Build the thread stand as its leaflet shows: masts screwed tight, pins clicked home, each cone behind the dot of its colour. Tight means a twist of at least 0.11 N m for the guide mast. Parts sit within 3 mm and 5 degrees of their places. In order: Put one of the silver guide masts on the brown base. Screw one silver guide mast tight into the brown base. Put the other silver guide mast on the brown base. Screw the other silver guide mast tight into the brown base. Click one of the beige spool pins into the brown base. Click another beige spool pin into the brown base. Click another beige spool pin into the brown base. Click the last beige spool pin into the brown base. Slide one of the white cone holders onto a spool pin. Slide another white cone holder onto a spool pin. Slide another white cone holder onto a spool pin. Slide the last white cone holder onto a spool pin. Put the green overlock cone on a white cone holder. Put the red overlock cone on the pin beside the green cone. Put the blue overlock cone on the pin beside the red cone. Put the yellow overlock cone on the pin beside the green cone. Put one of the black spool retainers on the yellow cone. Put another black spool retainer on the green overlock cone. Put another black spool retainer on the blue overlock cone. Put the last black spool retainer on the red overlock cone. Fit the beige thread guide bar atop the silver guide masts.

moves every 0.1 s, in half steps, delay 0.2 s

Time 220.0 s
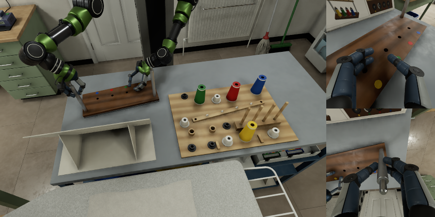C553 R396664399500600500401500487006t500488644i512513646m488510646e414601476 L453694435448550431420500560030t500524645i512477647m488477647e530614524

R502496499499582498500
R502496499499600498500t500516492i500486494m500486494
R500496500497606499500t500518491i500485493m500484493
R501496502500606500500t500521489i500485493m500481491
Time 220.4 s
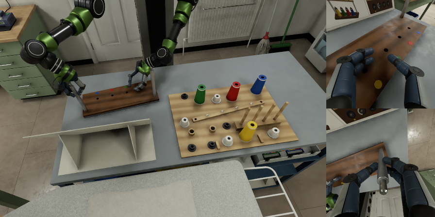C553 R396664399500600500401500516005t500488644i512511646m488510646e416605481 L453694435448550431420500560030t500524645i512477647m488477647e530614524

R502496504498608501500t500523487i500484492m500477489
R502496504500608500500i500486493m500476488
R502496504497608499500m500475488
R502496504497608499500i500490494m500474487
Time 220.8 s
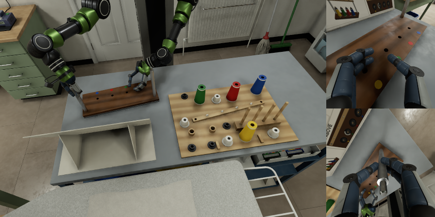C553 R395664398499600500433499574004t500489644i512507645m488513647e420610490 L453694435448550431420500560030t500524645i512477647m488477646e530614524

R502496505498608501500
R502494505498608501500t500522488i500495496m500472486
R504494505498590501500i500497498
R504494505498558501500i500499499 Lm500496502
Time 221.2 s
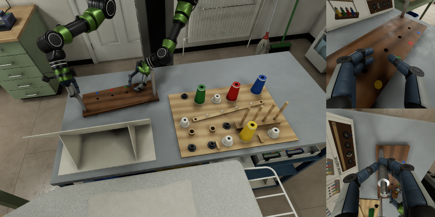C553 R394664398500600500480500598001t500489643i512502643m488514647e425613496 L453694435448550431420500560030t500524645i512477647m488477646e530614524

hold
Ri500502500m500470485
R506494504
hold
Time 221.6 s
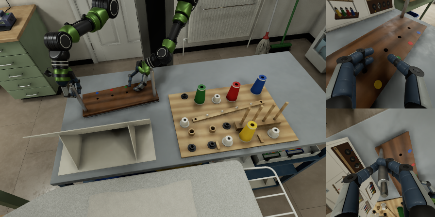C553 R394664398501600499512500599000t500490643i512500642m488514647e426614497 L453694435448550431420501560031t500524645i512477647m488477646e530614524

Rt500517492m500476490
Rt500506498i500501500m500492497
Rt500499500m500501500
Rt500498500i500502500m500502500
Rt500497499i500504500m500502499
Rt500496499i500506500m500503499
Rt500485501i500520503m500511499
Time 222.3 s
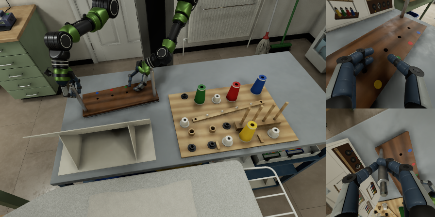C553 R394664398500600499513501599006t500486643i512500642m488518647e426614497 L453694435448550431420501560031t500524645i512477647m488477647e530614524

Rt500487502i500526504
Rt500491502i500532505m500506500
Ri500527503 Lm500497502
R501500502501492502500i500507502
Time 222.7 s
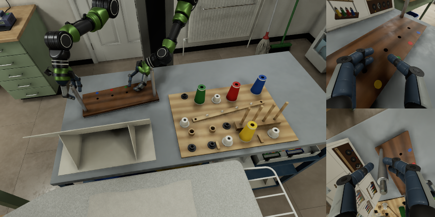C553 R395663398500600499513501599034t500474645i512523645m488527647e426614497 L453694435448550431420500560030t500524645i512477647m488477647e530614524

R501500502501460502500i500496500
R502500504501424502500i500491500
R503498503500394500500
R503498503500382500500 Lm500495501
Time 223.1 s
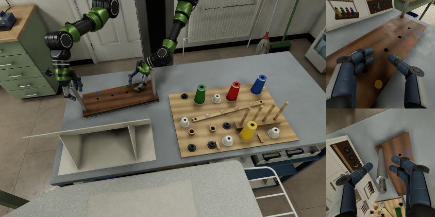C553 R395664398499600500496500600037t500473645i512529647m488526647e426613496 L453694435448550431420500560030t500524645i512477647m488477647e530614524

R503498501499378498500
R503498501499384498500
R503496501499416498500
Lm500496501
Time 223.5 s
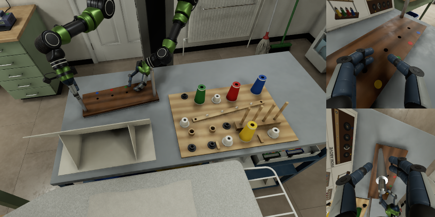C553 R395664399499600500429500570036t500473645i512526647m488526647e420610490 L453694435448550431420500560031t500524645i512477647m488477647e530614524

hold
R501498502t500504500i500496500m500495500
Rt500505500i500495500m500494500
Ri500495500m500494500
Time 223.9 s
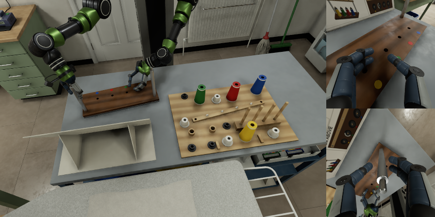C553 R395663399500600500420500561032t500475645i512524647m488524647e419609488 L453694435448550431420500560031t500524645i512477647m488477647e530614524

Rt500505500i500495500m500494500
Rt500505500i500495500m500494500
Ri500495500m500494500
Rt500505500i500495500m500494500
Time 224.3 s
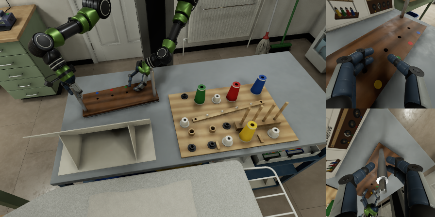C553 R395663399500600500421500561021t500480645i512519647m488518647e419609488 L453694435448550431420500560031t500524645i512477647m488477646e530614524

Rt500505500i500495500m500494500
Ri500495500m500494499
Rt500505500i500495500m500498499
R503498501500502500500t500504498i500496498m500495498
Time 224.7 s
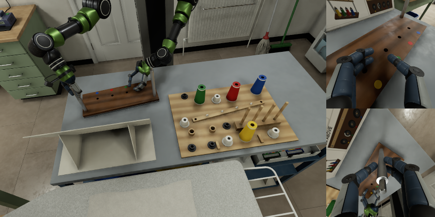C553 R395663399500600500421500561010t500485646i512514647m488512647e419609488 L453694435448550431420500560031t500524645i512477647m488477647e530614524

R501498502500516500500t500514494i500489495m500488495
R501500502500532500500t500518490i500485493m500483493
R501498502500546500500t500517491
R500498500498550501500t500517492 Lm500497502
R500496500498552501500t500518492i500485494
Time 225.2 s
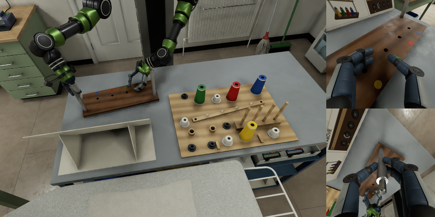C553 R395664399500600500430500571006t500488644i512512646m488510646e420610489 L453694435448550431420500560030t500524645i512477647m488477646e530614524

R500496500498552501500t500520490i500483493m500483492
R499496503500554500500t500522488i500482492m500481491
R499498503500554500500t500524487i500482491m500479490 Lm500496501
R501498502500552500500
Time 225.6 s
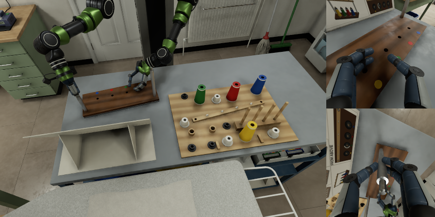C553 R395664398500600500450500587005t500488644i512510646m488510647e422612493 L453694435448550431420500560030t500524645i512477647m488477647e530614524

R503498501498552501500i500484492m500478489
R502498504498554501500
R502498504498554501500
R503498503500554500500i500487493m500476488
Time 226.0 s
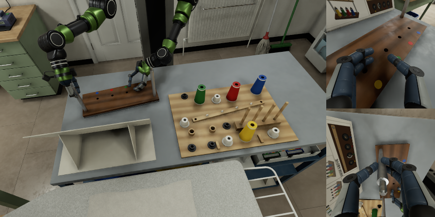C553 R394664398500600500482500598005t500488644i512508645m488512647e424613495 L453694435448550431420500560031t500524645i512477647m488477647e530614524

R503498503500550500500
R503498503500536500500
R503496503498520501500i500490494m500474487
hold
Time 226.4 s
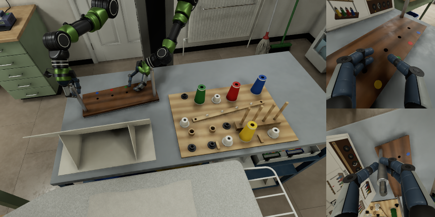C553 R394664398500600500509500600004t500488644i512505645m488513647e426614497 L453694435448550431420500560031t500524645i512477647m488477647e530614524

hold
hold
R505498502i500492496m500473487
R505502502
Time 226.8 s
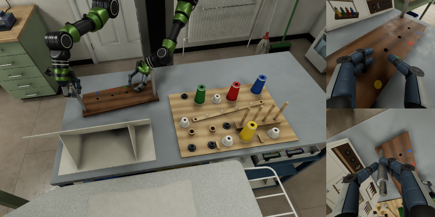C553 R394664398500600499512501599003t500489644i512505645m488513647e426614497 L453694435448550431420500560031t500524645i512477647m488477647e530614524

R505504502
R507508501
R507510501
Lm500497501
Rt500522488m500472486
Lm500498501
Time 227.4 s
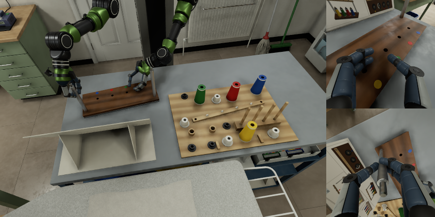C553 R394664398499600499512501599003t500489643i512505645m488514647e426614497 L453694435448550431420500560031t500524645i512477647m488476647e530614523

R506510504
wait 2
R506502504 Lm500498501
R506496504t500517492i500494497m500478490
R506494504t500506497i500498499m500492497
Rt500499500i500501500m500501500 Lm500498501
Rt500498500i500502500m500502500
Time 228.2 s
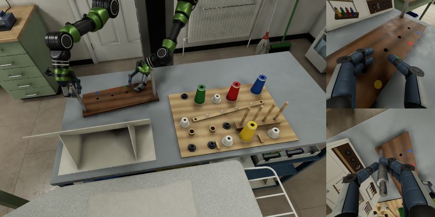C553 R394664398500600499513501599005t500488644i512506645m488514647e426614497 L453694435448550431420500560030t500524645i512477647m488477646e530614524

Rt500497500i500504500m500503500
Rt500497500i500505500m500503500
Rt500486501i500519501m500512499
R505498502t500488501i500522501m500510499
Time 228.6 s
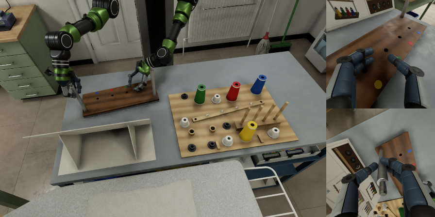C553 R394663398499600499513501599011t500485644i512508645m488517647e426614497 L453694435448550431420500560030t500524645i512477647m488477646e530614524

Ri500522501m500507500
Ri500508501m500502500
R501498502500494500500i500500501
R501498502502460499500i500496501
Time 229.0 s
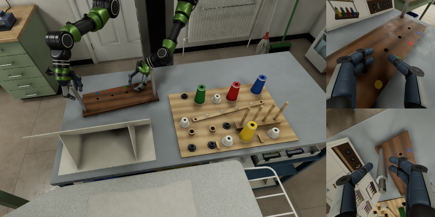C553 R395663398499600499513501599038t500473645i512530646m488526647e427614497 L453694435448550431420500560030t500524645i512477647m488477646e530614524

R503498503502420499500
R503498503500390500500i500498500
R503498503500376500500
R505498502499372498500 Lm500497501
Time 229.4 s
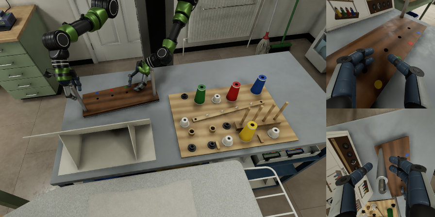C553 R395663399500600501478499598036t500473645i512527647m488526647e424613495 L453694435448550431420500560030t500524645i512477647m488477647e530614524

R503498503499372498500
R503498503499372498500
R502498504499372498500
R503498503500372500500
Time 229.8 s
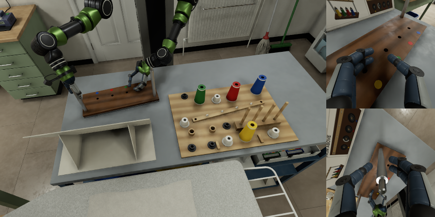C553 R395664399499600500419499558036t500473645i512526647m488526647e419609487 L453694435448550431420500560030t500524645i512477647m488477647e530614524

R503498503502378499500
R503498503501412497500
hold
hold
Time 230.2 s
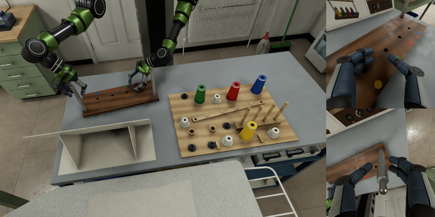C553 R396664399500600499400500494036t500473645i512526647m488526647e414602477 L453694435448550431420500560030t500524645i512477647m488477646e530614524

Rt500503501i500495500m500495500 Lm500497502
Rt500504501i500494500
Ri500494500m500495500
Rt500505500i500494500m500495500
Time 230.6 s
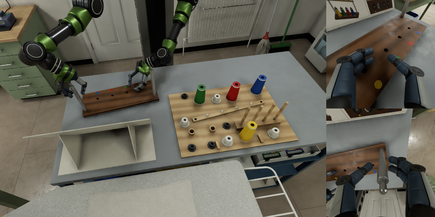C553 R396664399501600500401501487031t500475646i512523647m488523647e414601476 L453694435448550431420500560030t500524645i512477647m488477647e530614524

Rt500506500i500494500m500495500
Rt500506500i500494500m500495500 Lm500497501
Rt500506500i500494500m500495500
Rt500506500i500494500m500495500
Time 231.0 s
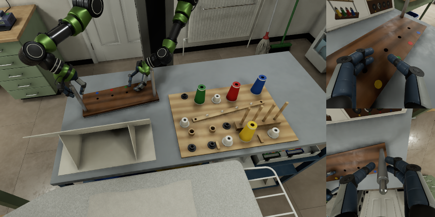C553 R396664399501600500401501487019t500481646i512516647m488518647e414601475 L453694435448550431420500560030t500524645i512477647m488477647e530614524

Rt500506500i500499500m500495500
Rt500506500i500500499m500495500
R503498503500504500500t500501500m500494500
R503498501501522502500t500507497i500492497m500495498
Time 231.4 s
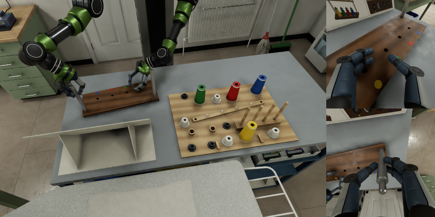C553 R396664399501600500401501487010t500487647i512515647m488513647e414601475 L453694435448550431420500560030t500524645i512477647m488477647e530614524

R501498502500544500500t500516492i500483494m500488494
R500498500500560500500t500520489i500481493m500485492
R500498500498568501500t500519490
R500496500498570501500t500520490i500483493m500486494
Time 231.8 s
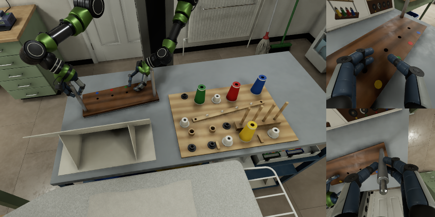C553 R396664399500600500400500506006t500489645i512513647m488511646e415603478 L453694435448550431420500560030t500524645i512477647m488477647e530614524

R500496500498572501500t500522488i500481492m500484493 Lm500496501
R500496500500572500500t500525486i500481491m500481491
R501496502500572500500t500526485i500481491m500479490
R501498502500572500500
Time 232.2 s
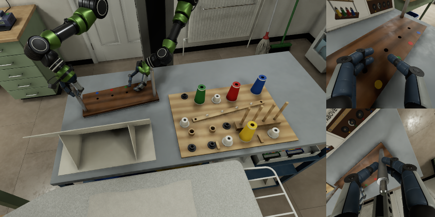C553 R395664398500600500410500544005t500489645i512510646m488512646e417607485 L453694435448550431420500560030t500524645i512477647m488477646e530614524

R502498504498572501500i500483492m500477489
R502496504498572501500
R502496504498574501500
R502496504499574498500t500525486i500487493m500475488
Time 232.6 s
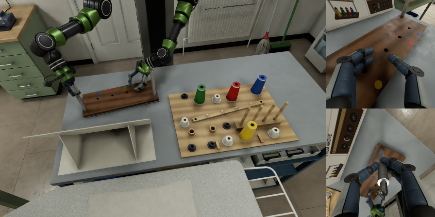C553 R395664398499600500439500579003t500489645i512506645m488514647e420610490 L453694435448550431420500560030t500524645i512477647m488477646e530614524

R502496505499572498500
R502496505500572500500i500491495m500474487
R502494505500572500500
R502494505499572503500i500494496m500473486
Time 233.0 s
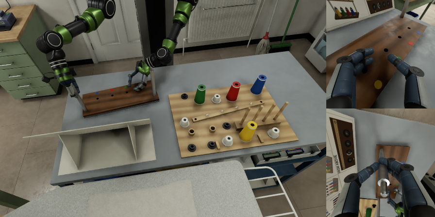C553 R394664398500600500476500597001t500490644i512503644m488515647e423613494 L453694435448550431420500560030t500524645i512477647m488477646e530614524

R504494505498568501500
R504494505499550503500i500496497m500472486
Ri500497498 Lm500496502
Ri500499499m500471485
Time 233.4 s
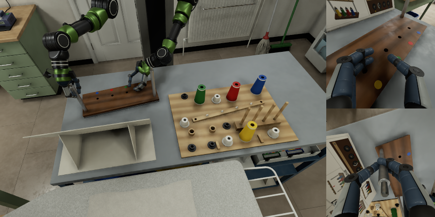C553 R394664398500600499508501600000t500490644i512501643m488515647e426614497 L453694435448550431420500560031t500524645i512477647m488477646e530614524

hold
hold
Rt500518491m500477490 L504492509
R507492506t500506497i500500499m500492497 L505478511501498502500
R507484506t500499500i500501500m500501500 L507462515501496502500
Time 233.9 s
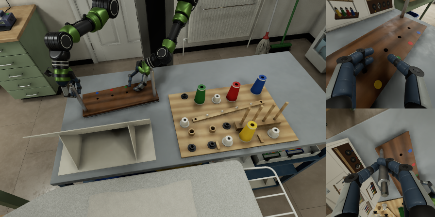C553 R394664398500600499512501599000t500490644i512500643m488515647e426614497 L453694435448550431420500560031t500524645i512477647m488476647e530614524

R507472506 L508446514m500501500
R507454506t500499500i500502500m500501500 L517438519500494500500m500503499
R507440506i500501500m500499500 L525432521498492501500
R506426504t500496499i500507500m500504499 L538428525498490501500
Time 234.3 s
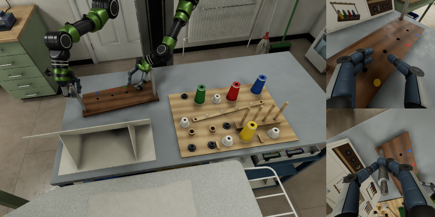C553 R394662398500600499513501599004t500488645i512502644m488518647e426614497 L453688437449551430419500559032t500524645i512477647m488474648e535617532

R506418504t500496500i500511501m500503500 L549426526498488501500m500501499
R505412506502500499500t500486500i500522501m500511500 L564424526498484501500
R499416512501500497500t500493501i500517501m500503500 L575424529498482501500
R485428525499500494500t500489501i500517501m500510500 L583422532496480502500
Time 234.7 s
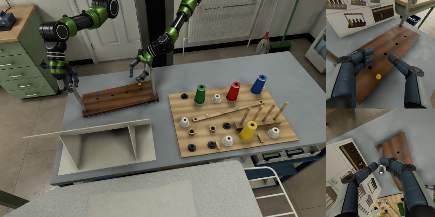C553 R394651398500600499513501599015t500484645i512511645m488520647e426613496 L460676441453550427416500554031t500524645i512477647m488477647e542619544

R470440536499500489500t500495501i500506501m500505500 L585420536496480502500
R457452550498500486500t500488500i500510500m500512499 L585414536496478502500
R450460560499500483500t500495500i500502501m500505500 L585412536496478502500t500501500i500499500m500499500
R446466564499498483500t500489499i500510500m500511499 L586414533496478502500
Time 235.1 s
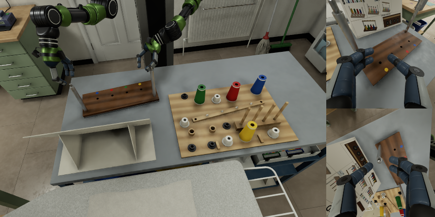C553 R391638403505600499513501599042t500471646i512529646m488530647e423613495 L475662446462549421410500543031t500524645i512477647m488477646e549619559

R445470567498498481500t500496500i500504500m500505500 L590418529496480502500
R445470567498500481500t500489500i500511500m500512500 L594424519496482502500
R445470567498500481500t500496500i500504500m500505500 L599432505496484502500
R445470567498500481500t500489500i500511500m500511500 L605440489496484502500
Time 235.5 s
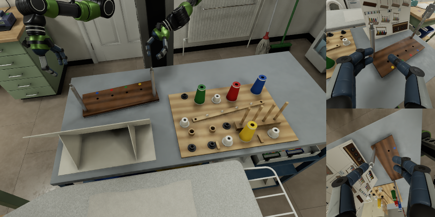C553 R383633412514599497513501599058t500462645i512536647m488539647e419613498 L488650451470548417406500534032t500525645i512476647m488476646e553616572

R445470567498500481500t500495500i500505500m500504500 L609446479496486500500
R445472567498500481500t500488500i500512500m500511500 L610448472496488500500
R444472570498500481500t500495500i500505500m500505500 L611450469497488499500
R445474571498500481500t500489500i500512500m500512500 L613450468498488501500
